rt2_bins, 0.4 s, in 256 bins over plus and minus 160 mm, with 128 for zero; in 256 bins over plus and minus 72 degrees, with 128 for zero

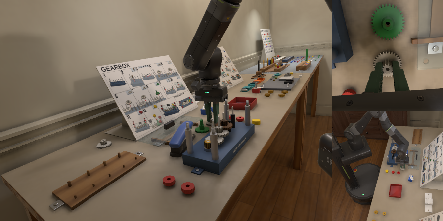R 377 -408 21, 0 0 -100, 84 -54 0, 16. Base. Camera 437 336 287, 14 -95 -28, -99 -11 -12

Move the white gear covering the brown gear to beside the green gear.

0 128 128 128 128 128 128 188 128 128 128
